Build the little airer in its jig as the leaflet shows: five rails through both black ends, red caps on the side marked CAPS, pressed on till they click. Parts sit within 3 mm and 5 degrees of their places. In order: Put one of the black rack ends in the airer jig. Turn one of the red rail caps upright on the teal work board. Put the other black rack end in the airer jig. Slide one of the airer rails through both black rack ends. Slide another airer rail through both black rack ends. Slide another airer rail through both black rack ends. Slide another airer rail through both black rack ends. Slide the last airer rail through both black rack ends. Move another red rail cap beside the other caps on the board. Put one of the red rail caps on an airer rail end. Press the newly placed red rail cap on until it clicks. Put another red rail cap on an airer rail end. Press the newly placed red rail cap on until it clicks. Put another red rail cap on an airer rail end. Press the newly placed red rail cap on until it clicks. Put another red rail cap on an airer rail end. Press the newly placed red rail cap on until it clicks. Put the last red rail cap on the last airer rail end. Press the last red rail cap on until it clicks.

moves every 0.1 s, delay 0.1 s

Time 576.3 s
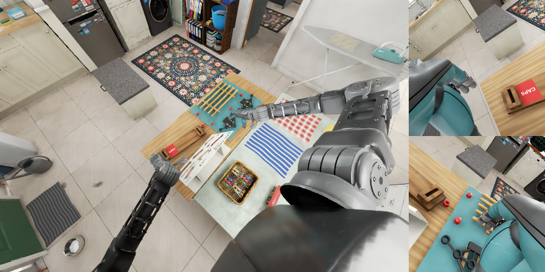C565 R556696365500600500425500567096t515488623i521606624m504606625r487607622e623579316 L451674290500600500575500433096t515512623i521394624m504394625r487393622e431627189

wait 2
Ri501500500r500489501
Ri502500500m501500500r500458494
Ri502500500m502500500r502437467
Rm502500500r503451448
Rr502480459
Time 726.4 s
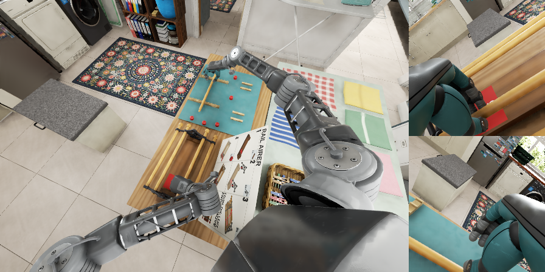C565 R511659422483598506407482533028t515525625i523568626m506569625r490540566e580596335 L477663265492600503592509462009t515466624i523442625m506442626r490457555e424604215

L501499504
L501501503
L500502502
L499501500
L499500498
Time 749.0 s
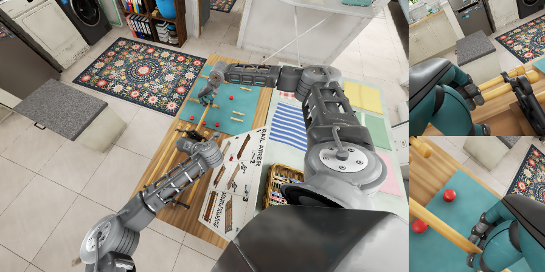C565 R507662374530595489410532530009t514535624i524560625m505559626r490543556e593586335 L481657309495597525593514465028t515475624i523432625m506431626r490460566e441611225

L498498503495504485500
L497497503494505479500
L498497504494506476500
L498497505494506476500
L498497504495505480500
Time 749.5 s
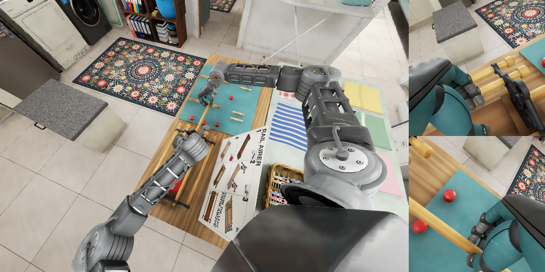C565 R507662374530595489410532530009t514535624i524560625m505559626r490543556e593586335 L482655311526595515589482458028t515475624i523432625m506431626r490460566e436613220

L499497503496504485500
L499499502498503491500
hold
hold
Rt503519493i499493498
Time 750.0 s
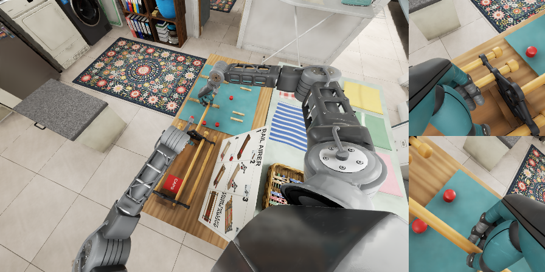C565 R507662374530595489410532530009t514535624i524560625m505559626r490543556e593586335 L482654312549587507579459454028t515475624i523432625m506431626r490460566e435615217

hold
hold
R498500500
R498500499
R498500499
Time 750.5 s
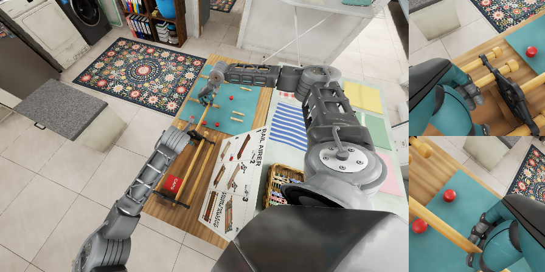C565 R507662374530595489410532529010t515535624i524560625m505559626r490543556e592586335 L482654312548587507579460454028t515475624i523432625m506431626r490460566e435615217

R499500499
hold
Rt501518493m500490495
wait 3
R501500499
R501499498t502519493m500489495
R500499498
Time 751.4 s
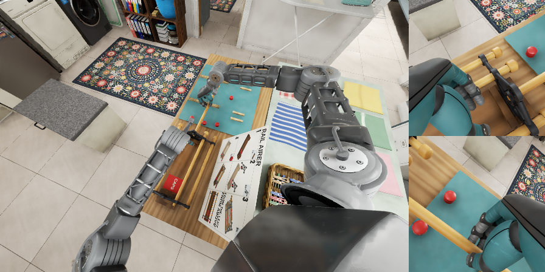C565 R507662374530595489410532529010t515535624i524560625m506559625r490543556e592586335 L482654312548587507579460454028t515475624i523432625m506431626r490460566e435615217

R499500498
R498500497
R498501495
R498501494
R498501495
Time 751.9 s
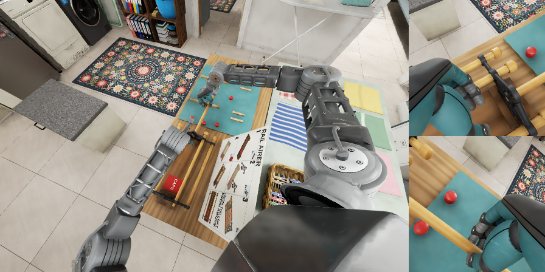C565 R507662373530595489410532530009t515535624i524560625m507559625r490543556e592586335 L482654312548587507579460454028t515475624i523432625m506431626r490460566e435615217

hold
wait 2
R500501499
R501500501
R501500502
R501499502
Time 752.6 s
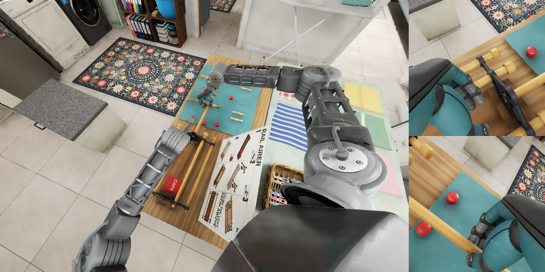C565 R507662373530595489410532529010t515535624i524560625m507559625r490543556e593586335 L482654312548587507579460454028t515475624i523432625m506431626r490460566e435615217

hold
hold
hold
L500500498501498505500
L501501496503497511500
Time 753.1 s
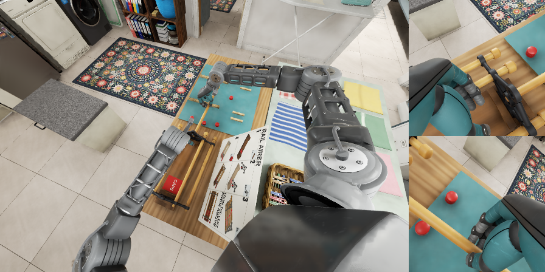C565 R507662373530595489410532530010t515535624i524560625m507559625r490543556e593586335 L482654312548588508580461455028t515475624i523432625m506431626r490460566e435615217

L502502495504496517500
L501503494505494522500
L501503494507494524500
L501504494507494523500e509494513
L501504494505495519500
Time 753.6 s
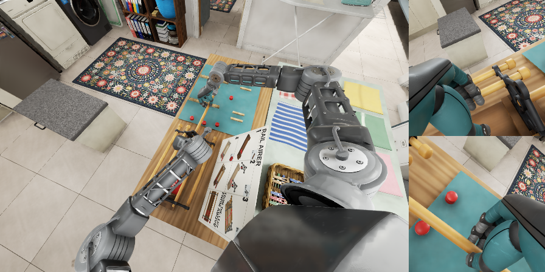C565 R507662373530595489410532530010t515535624i524560625m507559625r490543556e593586335 L481656309512597520592497461028t515475624i523432625m506431626r490460566e437614221

L502502496503497513500
L501501498502498506500
hold
hold
L500500500499500500500
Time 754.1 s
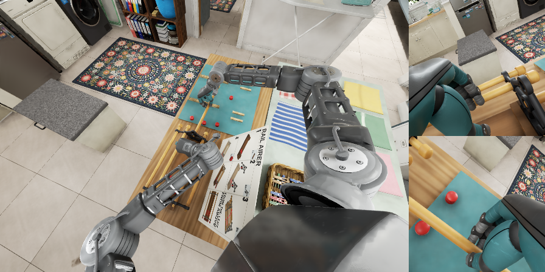C565 R507662373530595489410532530010t515535624i524560625m507559625r490543556e593586335 L481657308495597525593514465028t515475624i523432625m506431626r490460566e440612224

L500500500
R500500501
R500500502
R500499502
R501499502
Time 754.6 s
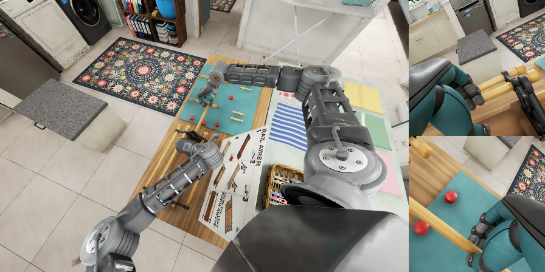C565 R507662374530595489410532530010t515535624i524560625m507559625r490543556e593586335 L481657308495597524593513465028t515475624i523432625m506431626r490460566e441612224

R501499501
hold
hold
L499499501499501495500
L499498503497503489500
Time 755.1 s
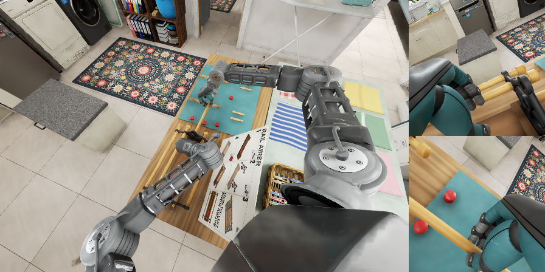C565 R507661374530595489410532530010t515535624i524560625m507559625r490543556e593586335 L481657308496597524593512465028t515475624i523432625m506431626r490460566e441612224

L497497504495505483500
L498497505494506478500e487502487
L497497505493506476500
L497496505494506477500
L499497505496505481500
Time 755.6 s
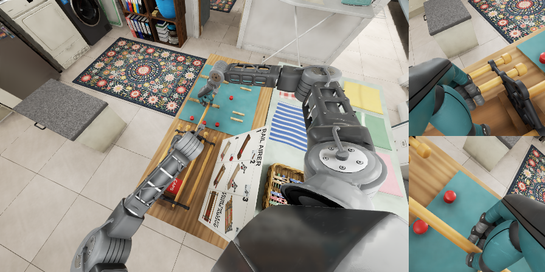C565 R507662374530595489410532530010t515535624i524560625m507559625r490543556e593586335 L481655310533594512587475457028t515475624i523432625m506431626r490460566e435614219

L499498503497503487500
L500499502498501493500
hold
hold
hold
R501499499
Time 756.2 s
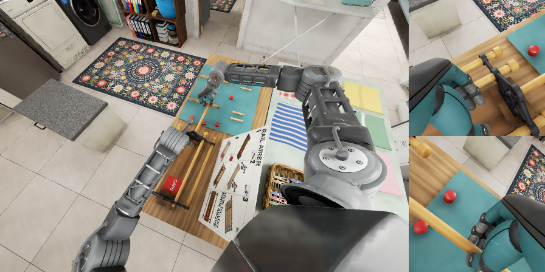C565 R507662374530595489410532530010t515535624i524560625m507559625r490543556e593586335 L481654311549587507579459455028t515475624i523432625m506431626r490460566e434615216

hold
hold
hold
R500500499
R500499498
R499500497
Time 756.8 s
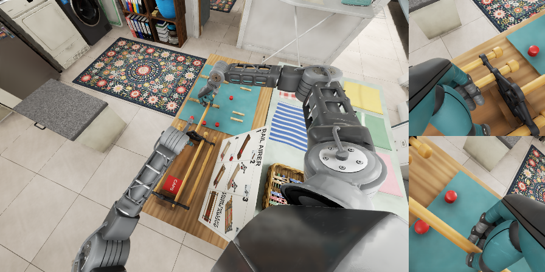C565 R507661373530595489410532530010t515535624i524560625m507559625r490543556e593586335 L481654311549587507579459455028t515475624i523432625m506431626r490460566e434615216

R498500497
R498500496
R498500496
hold
hold
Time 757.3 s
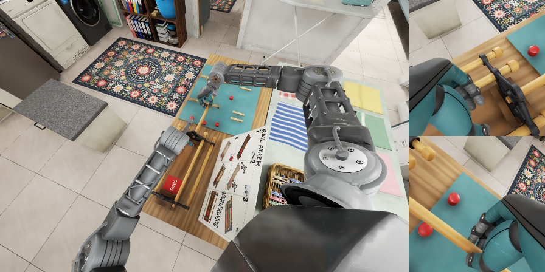C565 R507661372530595489410532530010t515535624i524560625m507559625r490543556e593586335 L481654311549587507579459455028t515475624i523432625m506431626r490460566e434615216

hold
R496499491 L501500499500500505500
R492499480 L501501499499499511500
R489500472 L502503499498498517500
R487501469 L503504498498497522500e508482522
R486501466 L504504498498497524500e512480525
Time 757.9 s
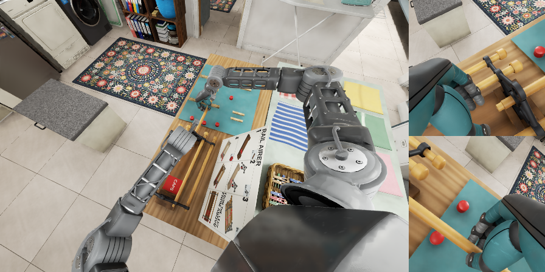C565 R503661364530595489410532530010t515535624i524560625m507559625r490543556e593586335 L481655310535593506585471457028t515475624i523432625m506431626r490460566e436613220

R485500464 L502504499498497524500
R486499464e494501502 L503504499498498520500
R487499466 L502505499498498515500
R489499472 L501506499499499510500
R492500479500501500500 L501506500500500505500
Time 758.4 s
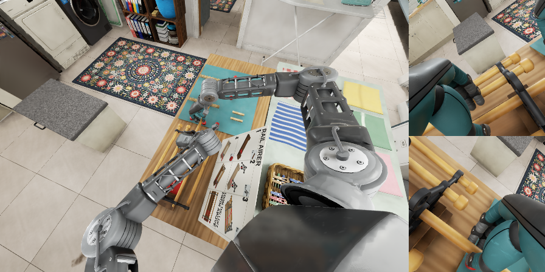C565 R496661346530595490410532530010t515535624i524560625m507559625r490543556e591587335 L481657310497600504592505461028t515475624i523432625m506431626r490460566e444606231

R496500488 L501506500
L500506500
R500499500 L499506500
L499506500e503506498
hold
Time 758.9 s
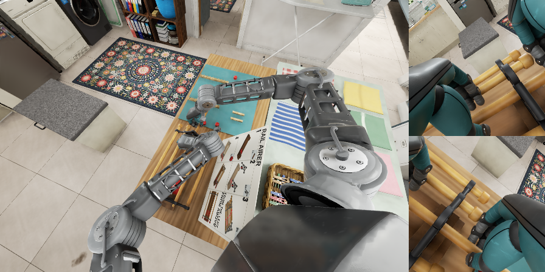C565 R494661340530595489410532531010t516535624i524560625m507559625r490543556e590588335 L481661309492600504592509461028t515475624i523432625m506431626r490460566e446607231

hold
L500500500500500500500
hold
hold
hold
L500502500t500496500i501504500m500506499
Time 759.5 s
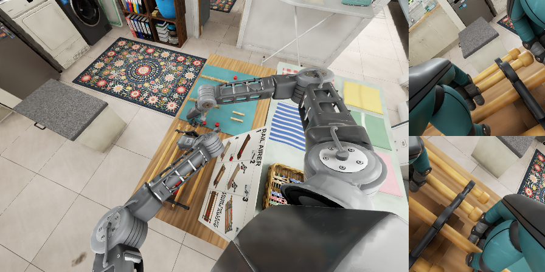C565 R494661340530595489410532530010t516535624i524560625m507559625r490543556e590588335 L481662309492600504592509462028t515475624i523432625m506431626r490460566e447609231

L500503500
Lt500496500i500504500m500505500
Lt500496500i500504500m500504500
Li500504500m500504500
Lt500497500i500504500m500505500
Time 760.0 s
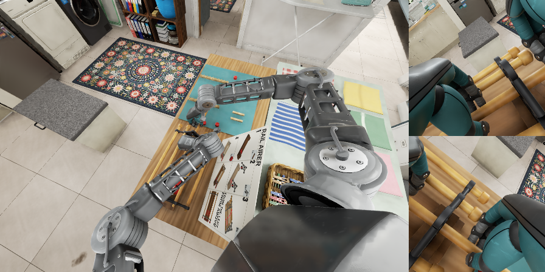C565 R494661340530595489410532530010t516535624i524560625m507559625r490543556e590588335 L481663309492600504592509462018t515470624i524437625m506438625r490460566e447609231

Lt500497500i500505500m500505500
Lt500499500i500505500m500499500
Li500501500m500501500
Lt501490497i499503498m499505497r500500499
Lt502481494i498508497m499510496r500500497
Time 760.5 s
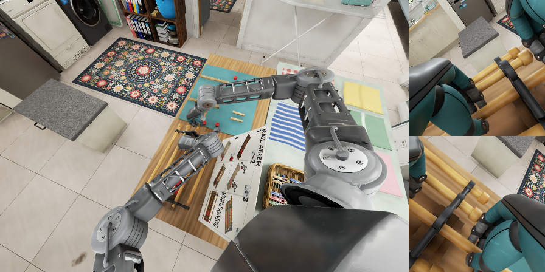C565 R494661340530595489410532530010t516535624i524560625m507559625r490543556e590588335 L481663309492600504592509462013t515469625i524442626m507440626r490460566e447609231

Lt502476491i497511496m499512495
L501501500i498511496r500500497
Li498512495r500500497
Ri499494498 L501500499m500512494
Lr500500497
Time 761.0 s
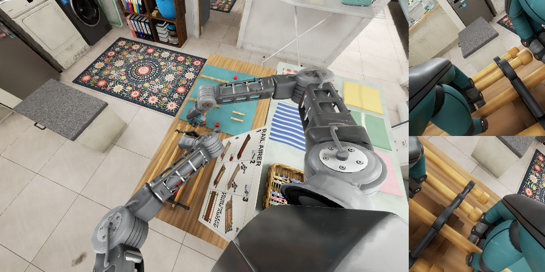C565 R494661340530595489410532530010t515535624i524560625m507559625r490543556e590588335 L481663309492600504592509462009t515466624i524442625m506442625r490460562e447609231

hold
Lr500499497
Rt500509497i500497499m499494498
Rt500499500i500499500m500499500
Rt500498500i500502500m500502500 Lm498511495r500499499
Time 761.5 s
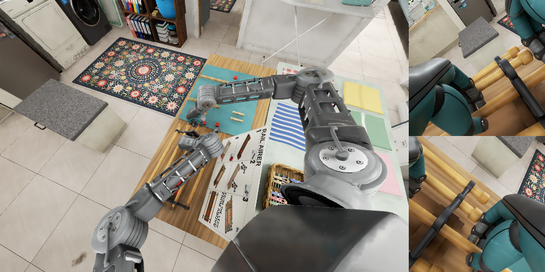C565 R494661340530595489410532530010t515535624i524561625m507559626r490543556e590588335 L481663309492600504592509462009t516466624i524443625m507442625r490459557e447609231

Rt500496500i500504500m500504500
Rt500492500i500509500m500509499r500499502
Rm500509499r500498506 Lr500499499
Ri500503500m500505500r500497507
Rm499501500r500499506
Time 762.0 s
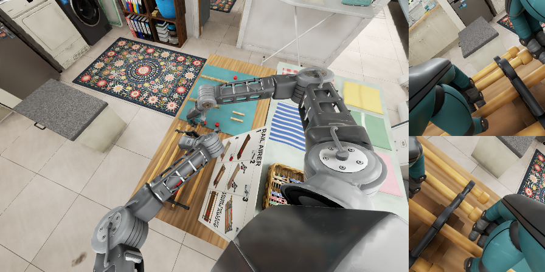C565 R494661340530595489410532530027t515527624i524569625m507568625r490542558e590588335 L481663309492600504592509462009t516466624i524442625m506443625r490457556e447609231

R498495501r500500504
R496485502
R501480511501501501500m500499500r500500502 L497500494
R515484524502504503500 L493500483
R528491536503506506500 L489500472
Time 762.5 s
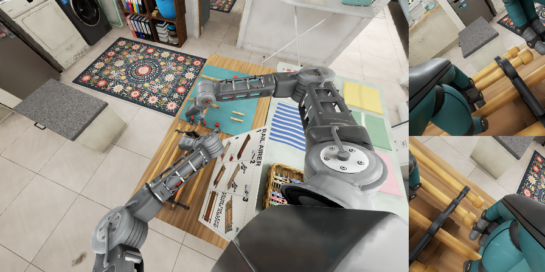C565 R493656342530595490410531531029t515525624i524569625m506569625r490541565e590587336 L481663308492600504592509462009t516466624i524442625m506443625r490457556e446609230

R536496544504507507500 L486499465
R539498547504508507500 L484499461e472503476
R540499546504508508500 L483500460e472501474
R540500546504508508500 L483500461e474501473
R540500546504508508500 L484500462e476501472
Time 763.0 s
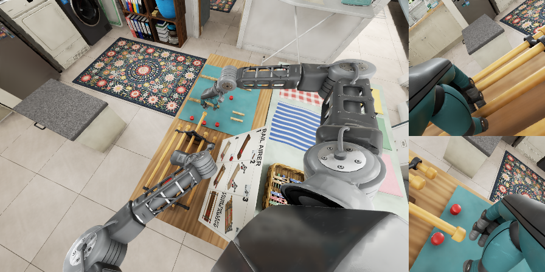C565 R511653365516598493412517545028t515525624i524569625m506568625r490540566e607576329 L473662290492600504592509461009t515466624i524442625m506443625r490457556e432612218

R540500547504508508500 L485499465e480500474
R541500548504507507500 L487499471e484499478
R541503546503506506500 L491500481
R540508541503504504500
R534511533502503502500
